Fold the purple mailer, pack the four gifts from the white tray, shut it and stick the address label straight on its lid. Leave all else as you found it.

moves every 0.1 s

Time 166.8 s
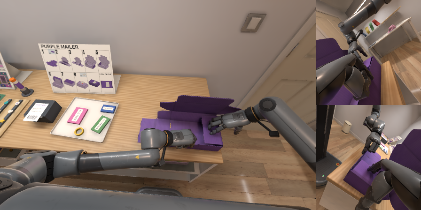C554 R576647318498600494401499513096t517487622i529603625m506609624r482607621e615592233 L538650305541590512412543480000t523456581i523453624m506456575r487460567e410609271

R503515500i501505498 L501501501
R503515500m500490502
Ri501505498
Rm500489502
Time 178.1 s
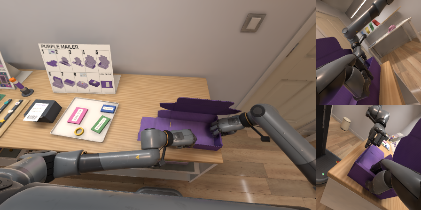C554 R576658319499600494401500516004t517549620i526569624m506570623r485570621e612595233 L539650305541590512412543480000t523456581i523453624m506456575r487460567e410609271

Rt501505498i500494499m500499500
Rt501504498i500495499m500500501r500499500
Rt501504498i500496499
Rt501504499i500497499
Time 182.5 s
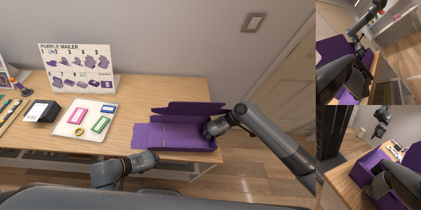C554 R563660316502600493401502487004t517532623i524554624m506551624r487547621e609598240 L496652283530594516414534462000t523456581i523453624m506456575r487460567e383592230

R496500499 L489501491500498501500
L495501496
hold
hold
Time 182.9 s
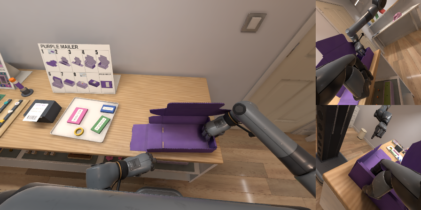C554 R563660316503600493401502486004t517532623i524554624m506551624r487547621e609598241 L494652282529594516414533461000t523456581i523453624m506456575r487460567e382589225

L507490509
L514480517500501500500
L516476521500502500500
L516479522500502500500
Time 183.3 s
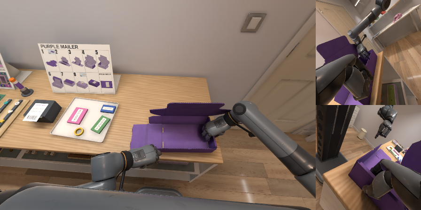C554 R563660316503600493401502486004t517532623i524554624m506551624r487547621e609598240 L499645289530594516413533462000t523456581i523453624m506456575r487460567e382591234

L517485523500502500500
L517492524500503500500
L516496526
L515498527500502500500
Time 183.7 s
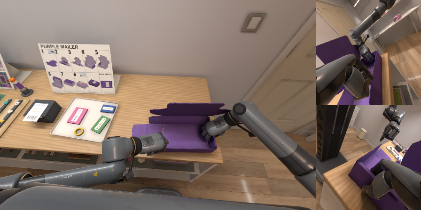C554 R563660316503600493401502486004t517532623i524554624m506551624r487547621e609598240 L507641299530594514412533465000t523456581i523453624m506456575r487460567e385595249

L514503527
L512511525
L508519516
L504523507
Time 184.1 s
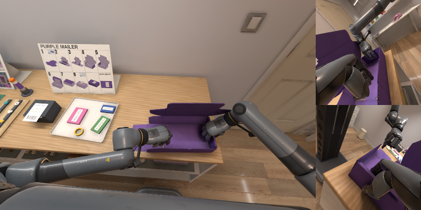C554 R563660316503600493401502486004t517532623i524554624m506551624r487547621e609598240 L511646308530594514412533466000t523456581i523453624m506456575r487460567e390598259

L502516501
hold
hold
hold
L499500495
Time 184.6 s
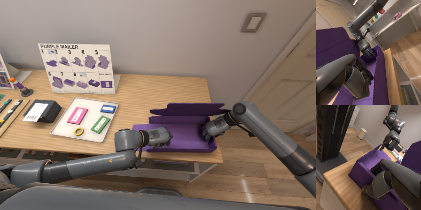C554 R563660316503600493401502486004t517532623i524554624m506551624r487547621e609598240 L511650308530594514412533466000t523456581i523453624m506456575r487460567e392600258

L500500489
L501500488
L502499490500499500500
L502500491
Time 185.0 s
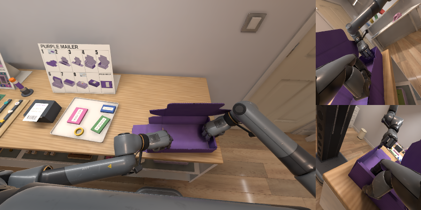C554 R563660316503600493401502486004t517532623i524554624m506551624r487547621e609598241 L512650304530594514412533466000t523456581i523453624m506456575r487460567e392602254

L503500491500499500500
Rt502525491i499487495 L503500491500498500500
L503500491
L503500490500499500500
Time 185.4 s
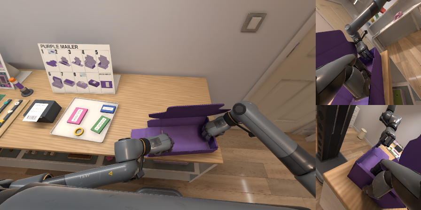C554 R563660316503600493401502485004t516532623i524553624m506551625r487549622e609598240 L513650301529594515413533464000t523456581i523453624m506456575r487460567e393604249

Rr500494497 L504500490500499500500
L505500488500498500500
L505500486500497500500
L504500489
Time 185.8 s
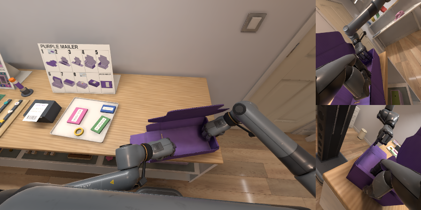C554 R563660316503600493401501485004t515531623i524552624m506551625r487550622e609598240 L515650295529594516414533461000t523456581i524453624m506456575r487460567e395607242

hold
Rt504526490i499490495r501491496
hold
Rt503520493i499493497m500494497r501493497
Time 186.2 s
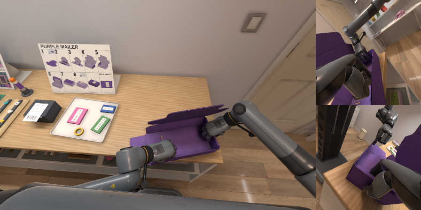C554 R563660316503600493401502485004t515531623i524551624m506551625r487551622e609598240 L515650294529594516414533461000t523456581i524453624m506456575r487460567e396607241

R501500501t501507498i500498499m500498499r500498499 L500500501
Rt500499500i500501500m500501500r500501500 L500499502
R501500501t500499500i500501500m500501500r500501500 L501499503
R501500501t500499500i500502500m500502500r500502500 L501499504
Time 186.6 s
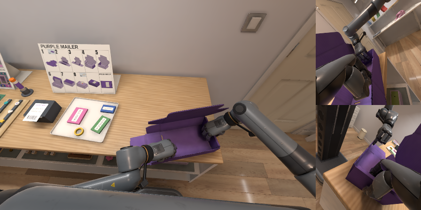C554 R563660316503600493401502485008t515529624i524553624m506553625r487552623e609598241 L515650295529594516414533461000t523456581i523453624m506456575r487460567e396607242

R501500501t500499500i500502500m500502500r500502500 L501500504
R501500501500501500500t500496499i501507500m500507499r499509501 L500500503500501500500
R501500501t501491499i501513500m500513499r498520500 L500499503
R501498500t501492500i501514501m500514500r499515499 L501497503
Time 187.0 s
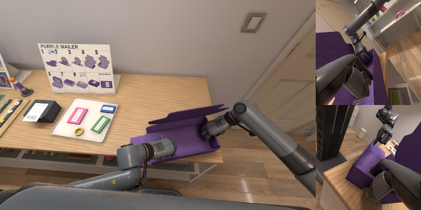C554 R563660317502600493401502486015t515526623i524558624m506558624r486559623e609598241 L515650296529594516414533461000t523456581i523453624m506456575r487460567e396607244

R501486500t501496501i501510501m500511501r499508498 L501489503501497499500
R502474500t501501501r500502498 L502481503502496499500
R501466500i500502500m500502500r500501499 L501485502502497499500
R501466500
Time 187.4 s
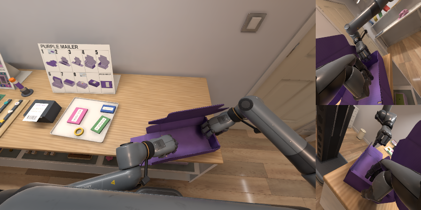C554 R564651317503600493401502487032t516522624i526570625m506571625r485571621e612595241 L516644298530594519416535459000t523456581i523453624m506456575r487460567e396608242

R501475501
R502485502
R501494502
hold
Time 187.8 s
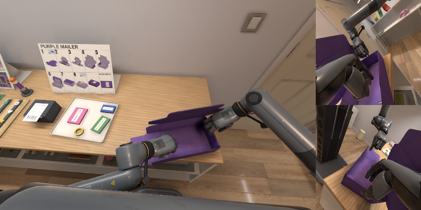C554 R565643317503600493401502486032t517522624i526570625m506571625r485571621e613592241 L516644298530594519416535458000t523456581i523453624m506456575r487460567e397608242

hold
hold
R501500499t500507500i500495500m500495500r500495500
hold
R501500498t500506500i500495500m500495500r500495500
